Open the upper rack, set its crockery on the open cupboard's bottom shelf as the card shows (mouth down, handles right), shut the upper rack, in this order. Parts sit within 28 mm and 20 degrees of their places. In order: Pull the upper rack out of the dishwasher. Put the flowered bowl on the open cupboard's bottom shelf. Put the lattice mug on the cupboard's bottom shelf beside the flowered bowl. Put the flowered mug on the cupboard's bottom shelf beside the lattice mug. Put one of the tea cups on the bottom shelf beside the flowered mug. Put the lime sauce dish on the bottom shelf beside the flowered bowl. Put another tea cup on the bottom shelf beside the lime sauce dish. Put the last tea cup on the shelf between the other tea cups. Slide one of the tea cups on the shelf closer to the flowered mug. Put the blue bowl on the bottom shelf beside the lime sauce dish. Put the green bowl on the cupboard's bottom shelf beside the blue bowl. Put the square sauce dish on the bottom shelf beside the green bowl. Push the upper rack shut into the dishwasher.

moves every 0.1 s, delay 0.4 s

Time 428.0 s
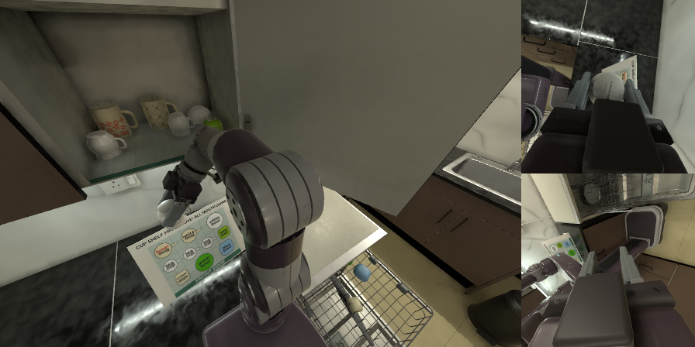C541 R625656184467571562535570438042e601567172 L436597320442575467450500587062e503538282 E560540

R500479501e500480500 L499479500e500480500
R500479500e500480500 L499480501e500480500
R500480500e500481500 L500481501e500480501
R499480501e500480500 L500480501e500480500
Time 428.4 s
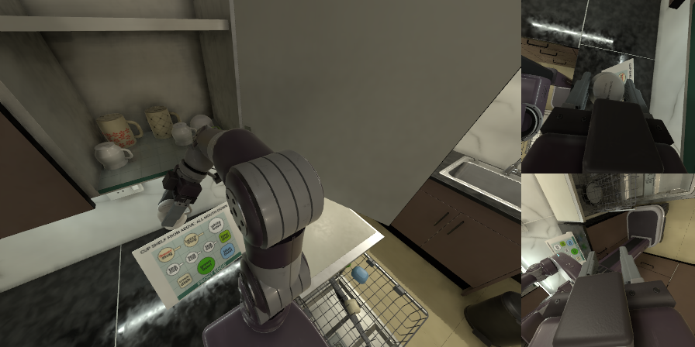C541 R625656184467571562535570438042e601566172 L436597320442575467450500587062e503538282 E560540

R499479501e500480500 L500479501e500480500
R500480500e500480500 L500479500e500480500
R500480500e501481500 L499480500e500480500
R500480500e500480500 L499480500e500480500
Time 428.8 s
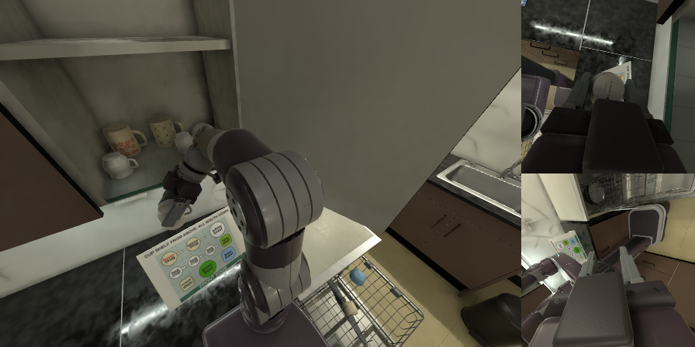C541 R625656184467571562534570438042e601567172 L436598320442575467450500587062e503538282 E560540

R500480500e500480500 L500480501e500480500
R499481501e501481500 L500482501e500480501
R499485501e502483499 L499485501e499480502
R500488501e502487499 L499489500e499484501
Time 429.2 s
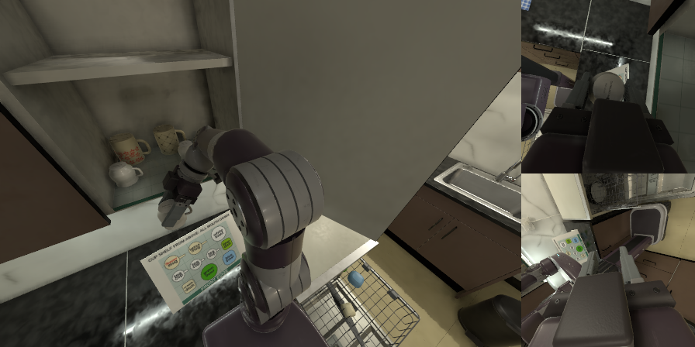C541 R625656184467571562534570438042e601567172 L436597320442575467450500587062e503538282 E560540

R500492500e501492500 L500493500e500491500
L500495501
hold
R500498501
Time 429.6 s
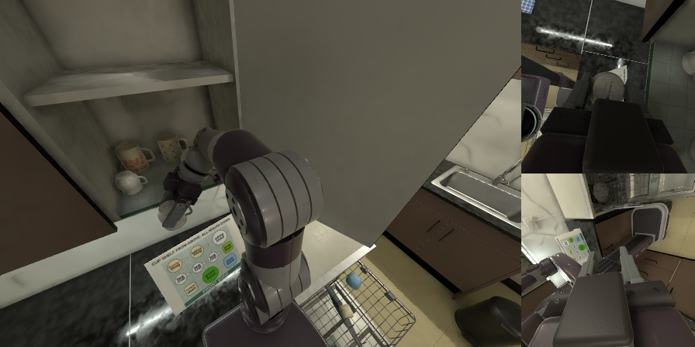C541 R625657184467571562534570438042e601567172 L436599320442575467450500587062e503538282 E560540

hold
hold
L499500502
L496499511
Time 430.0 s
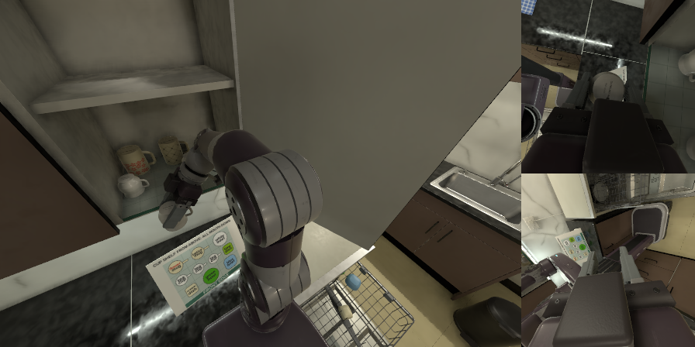C541 R625658184467571562534570438042e601568172 L436599320442575467450500587062e503538282 E560540

L491497521500501500500
L486498531
L482499538
L479499540500501501500
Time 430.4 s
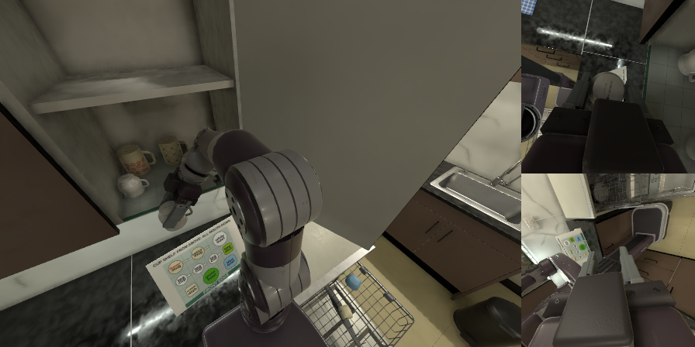C541 R625658184467571562534570438042e601568172 L436599320442575467450500587062e503538282 E560540

L477500540
L477500539
L478500539
L479499538
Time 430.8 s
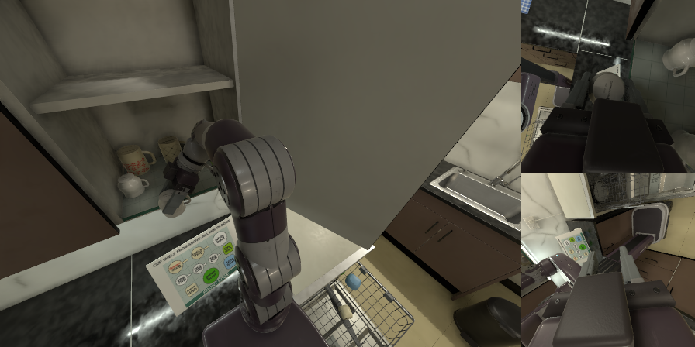C541 R625658184467571562534570438042e601568172 L431598332442575467450500587062e496539294 E560540

L479500537
L481501534
L483500530
L486500525
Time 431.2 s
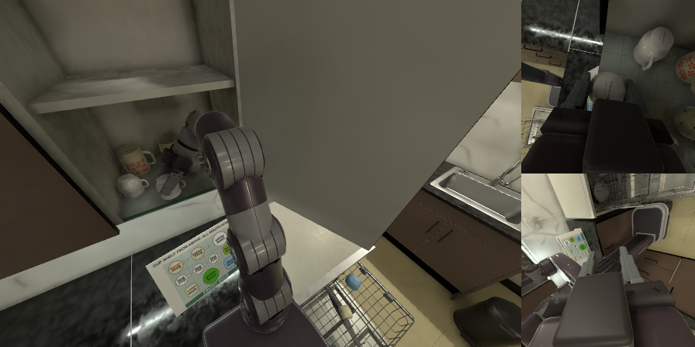C541 R625658184467571562534570438042e602568172 L421598349442575467451500587062e488544310 E560540

L488501520
L490502517
L492503514
L494504509
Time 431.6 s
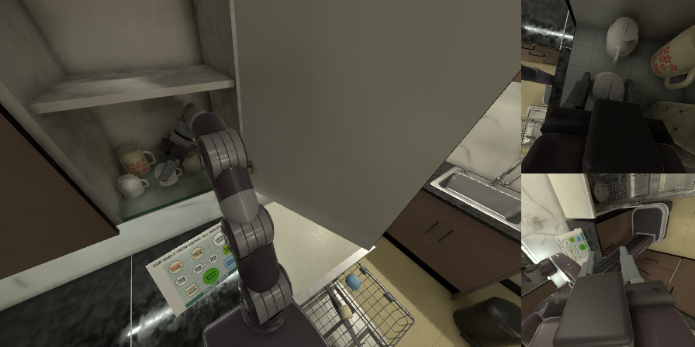C541 R625657184467571562534570438042e602568172 L413599364442575467451500587062e480553324 E560540

L497503505
L499501501
L500500499
hold
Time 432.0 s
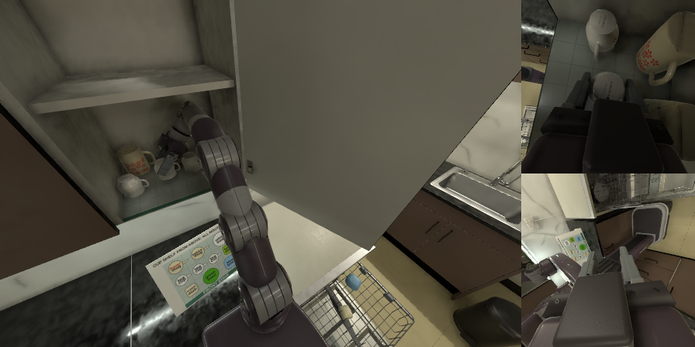C541 R625657184467571562534570438042e602568172 L409600373442574467451500587062e476560332 E560540

hold
hold
hold
L501499499
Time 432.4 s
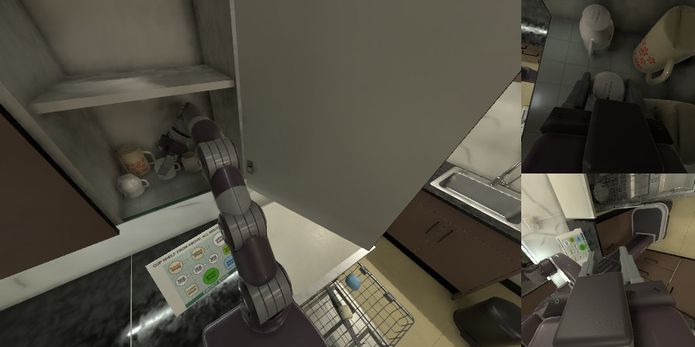C541 R625657184467571562534570438042e602568172 L408601374441574468451500587062e475562333 E560540

hold
L501499499
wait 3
L501501499
L501503499499500499500
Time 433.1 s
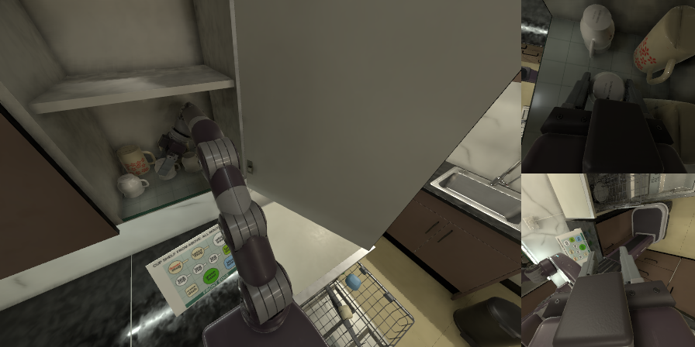C541 R625657184467571562534570438042e602568172 L408601374441574468451500587062e475562333 E560540

L500503499
L500504499
L500506499
L500499499
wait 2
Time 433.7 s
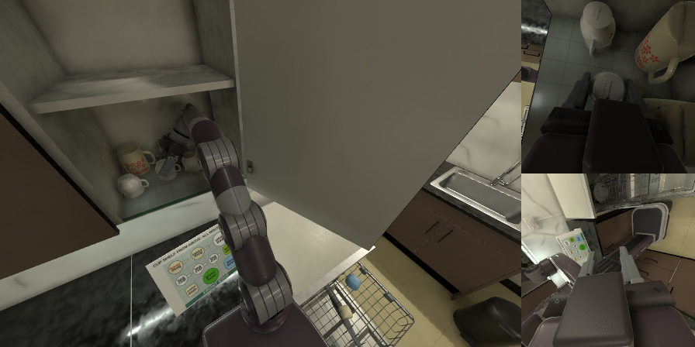C541 R625657184467571562534570438042e602568172 L408602374442574467451501587062e475562333 E560540

hold
hold
hold
L500499499500500500518
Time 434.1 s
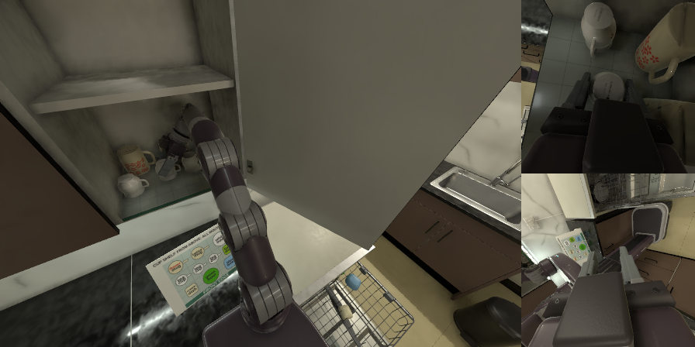C541 R625658184467571562534570438042e601568172 L408602374442574467451501587062e475562334 E560540

hold
hold
hold
hold
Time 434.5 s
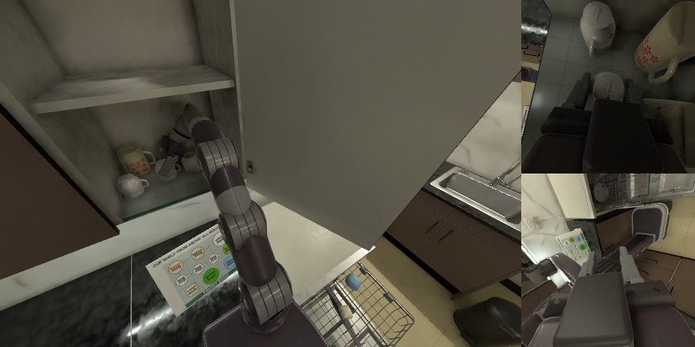C541 R625657184467571562534570438042e602567172 L408602374442574467451501587062e475562333 E560540

hold
L501497499
L501493497
L502489495
L502486494
L501484494500501500500
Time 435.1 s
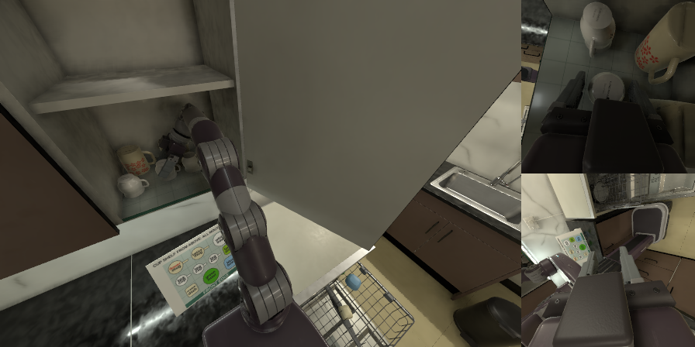C541 R625657184467571562534570438042e602568172 L408602374442574467451501587080e475562333 E560540

L499484493
L494487493500502500500
L488492495501505500500
L484495495501507500500
